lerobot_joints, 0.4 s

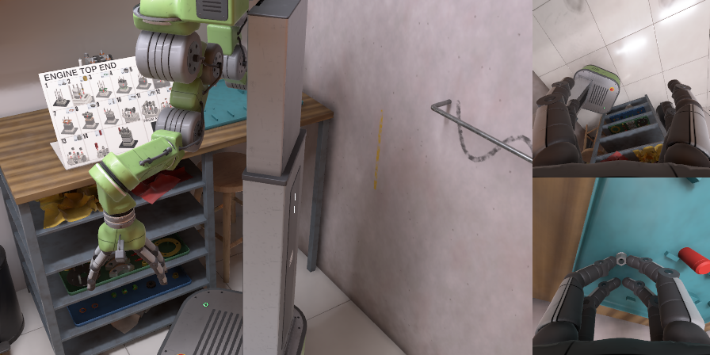R joints 94 4 40 56 35 -112 -41, 39 -689 822, -4 -13 -99, 96 -28 0, 11, tips 18 -13 147, 18 14 147, -18 9 147, -18 -9 147. L joints 87 -64 96 74 130 135 -116, 95 468 924, 0 0 -100, 93 37 0, 126, tips 18 74 147, 18 -74 147, -18 -74 147, -18 74 147. Torso joints 734. Base. Camera -390 1312 1782, 18 -82 -54, -97 -23 2
{"right_j1.pos": 93.9, "right_j2.pos": 3.5, "right_j3.pos": 40.2, "right_j4.pos": 55.8, "right_j5.pos": 34.9, "right_j6.pos": -112.1, "right_j7.pos": -41.4, "right_grip.pos": 9, "right_thumb_x.pos": 18.0, "right_thumb_y.pos": -12.9, "right_thumb_z.pos": 146.9, "right_index_x.pos": 18.4, "right_index_y.pos": 14.3, "right_index_z.pos": 146.7, "right_middle_x.pos": -18.4, "right_middle_y.pos": 8.8, "right_middle_z.pos": 146.8, "right_ring_x.pos": -18.4, "right_ring_y.pos": -8.6, "right_ring_z.pos": 146.8, "left_j1.pos": 87.0, "left_j2.pos": -63.9, "left_j3.pos": 96.1, "left_j4.pos": 74.3, "left_j5.pos": 129.5, "left_j6.pos": 135.5, "left_j7.pos": -115.8, "left_grip.pos": 100, "left_thumb_x.pos": 18.4, "left_thumb_y.pos": 74.0, "left_thumb_z.pos": 146.6, "left_index_x.pos": 18.4, "left_index_y.pos": -74.1, "left_index_z.pos": 146.5, "left_middle_x.pos": -18.4, "left_middle_y.pos": -74.1, "left_middle_z.pos": 146.5, "left_ring_x.pos": -18.4, "left_ring_y.pos": 74.1, "left_ring_z.pos": 146.5, "t1.pos": 734.5, "forward.pos": 0.0, "left.pos": 0.0, "turn_left.pos": 0.0}

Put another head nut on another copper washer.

{"right_j1.pos": 93.9, "right_j2.pos": 2.7, "right_j3.pos": 42.4, "right_j4.pos": 56.4, "right_j5.pos": 36.3, "right_j6.pos": -114.7, "right_j7.pos": -40.0, "right_grip.pos": 0, "right_thumb_x.pos": 18.0, "right_thumb_y.pos": -6.3, "right_thumb_z.pos": 144.7, "right_index_x.pos": 18.4, "right_index_y.pos": 5.9, "right_index_z.pos": 143.5, "right_middle_x.pos": -18.4, "right_middle_y.pos": -0.5, "right_middle_z.pos": 143.1, "right_ring_x.pos": -18.4, "right_ring_y.pos": 0.7, "right_ring_z.pos": 143.0, "left_j1.pos": 87.0, "left_j2.pos": -64.0, "left_j3.pos": 96.1, "left_j4.pos": 74.3, "left_j5.pos": 129.5, "left_j6.pos": 135.5, "left_j7.pos": -115.8, "left_grip.pos": 100, "left_thumb_x.pos": 18.4, "left_thumb_y.pos": 74.0, "left_thumb_z.pos": 146.6, "left_index_x.pos": 18.4, "left_index_y.pos": -74.1, "left_index_z.pos": 146.5, "left_middle_x.pos": -18.4, "left_middle_y.pos": -74.1, "left_middle_z.pos": 146.5, "left_ring_x.pos": -18.4, "left_ring_y.pos": 74.1, "left_ring_z.pos": 146.5, "t1.pos": 734.5, "forward.pos": 0.0, "left.pos": 0.0, "turn_left.pos": 0.0}
